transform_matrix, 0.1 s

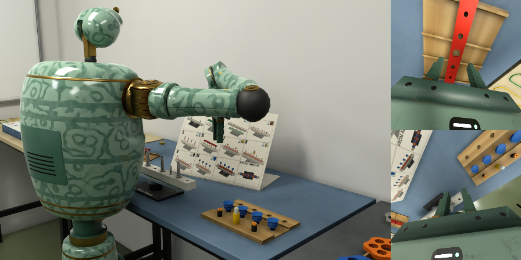R 289 -337 231, 0 0 -100, -65 -76 0, 28. L 504 257 72, -1 1 -100, -10 99 1, 56. Base. Camera -916 -1043 586, 81 54 -23, 55 -84 -1
right matrix: 0.763 -0.647 0.005 0.289 -0.647 -0.763 0.001 -0.337 0.003 -0.004 -1.000 0.231; gripper: 0.028
left matrix: -0.995 -0.101 -0.012 0.504 -0.101 0.995 0.010 0.257 0.011 0.011 -1.000 0.072; gripper: 0.056
base: 0.000 0.000 0.000

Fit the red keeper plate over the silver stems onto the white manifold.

right matrix: 0.761 -0.648 0.004 0.289 -0.648 -0.761 -0.003 -0.336 0.005 -0.001 -1.000 0.231
left matrix: -0.995 -0.100 -0.011 0.504 -0.100 0.995 0.007 0.256 0.010 0.008 -1.000 0.068
